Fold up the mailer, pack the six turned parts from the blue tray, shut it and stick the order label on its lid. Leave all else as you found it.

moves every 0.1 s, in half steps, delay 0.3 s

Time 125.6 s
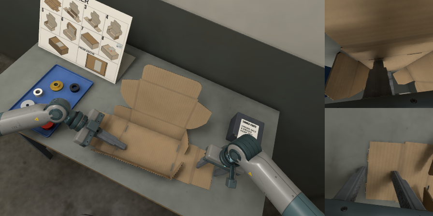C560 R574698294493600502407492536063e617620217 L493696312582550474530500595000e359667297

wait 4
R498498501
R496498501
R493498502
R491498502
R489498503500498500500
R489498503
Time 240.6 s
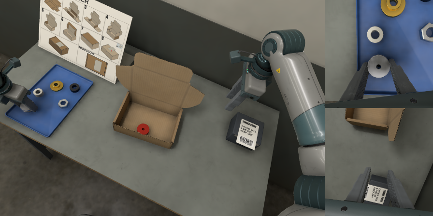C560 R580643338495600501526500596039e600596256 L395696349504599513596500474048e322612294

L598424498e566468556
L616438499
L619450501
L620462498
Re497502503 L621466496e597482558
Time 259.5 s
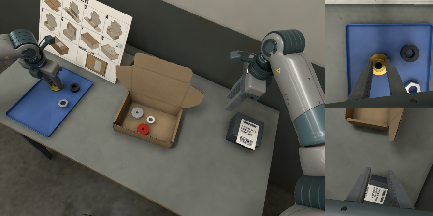C560 R580643338495600501526500596039e600596255 L415695377504599514596500472029e349614313

L566410467
L586420456
L595436450
L600448447
L603458446
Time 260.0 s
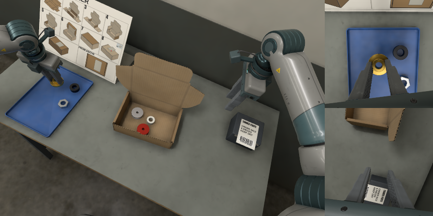C560 R580643338495600501526500596039e600596255 L422682374504599514596500472029e352607314

L607464445
L610474441e577484524
L612482440
L612490440
L612494442
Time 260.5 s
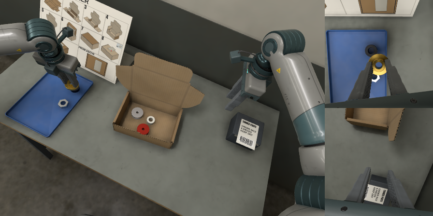C560 R580643338495600501526500596039e600596255 L442673364503599514596501472029e364603319

L611498444499500498500
L613500444
L614500442
L614500440
L614500440
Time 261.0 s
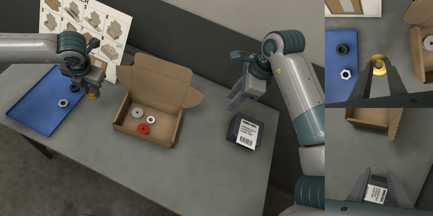C560 R580643338495600501526500596039e600596255 L464672353503599513596500472029e381602323

L612504442
L603520444
L589542448
L559574463
L530598481
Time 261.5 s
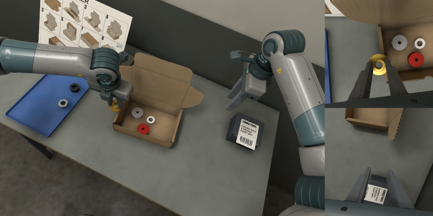C560 R580643338495600501526500596039e600596255 L487673342504599513596500472029e402603324

L510600492
L501584496
L499558496
L498538493
L498520493
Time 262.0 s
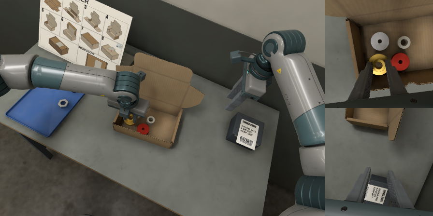C560 R580643338495600501526500596039e600596255 L497689337504599513596500472029e410613323

L497510495
hold
hold
L498500500500500500514
L498500500500500500509
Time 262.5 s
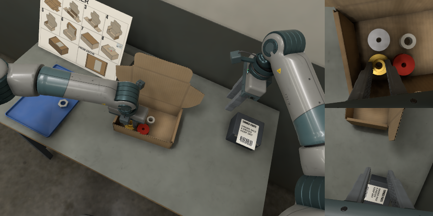C560 R580643338495600501526500596039e600596255 L497695337504599513596500472029e410616322

L498498500
hold
hold
hold
L499494498
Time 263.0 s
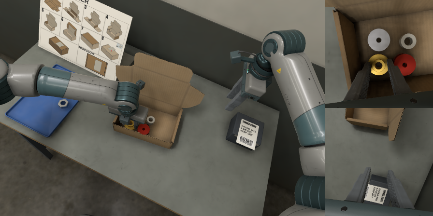C560 R580643338495600501526500596039e600596255 L497695337504599513596500472038e410616322

L497476497
L495450495
L491418494
L487396493500498500500
L473394499501492502500
L455406505500484502504
L433434514500474502500
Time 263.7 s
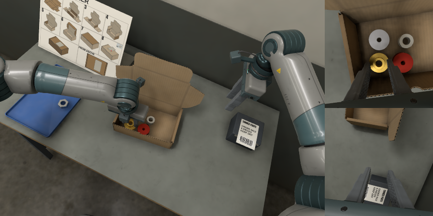C560 R580643338495600501526500596039e600596255 L497688336504599513596500472038e409610323

L416456520500466500500
L414480523500460500500
L417492524500458500500
L422500523500456500500
L425502520500456500504
